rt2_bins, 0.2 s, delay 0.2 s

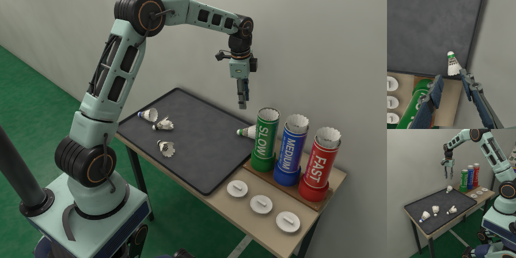R 607 -131 193, 7 -8 -99, 96 27 4, 39. Camera -214 -517 845, 60 46 -66, 56 -82 -6

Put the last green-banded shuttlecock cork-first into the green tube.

0 130 131 102 146 132 130 183
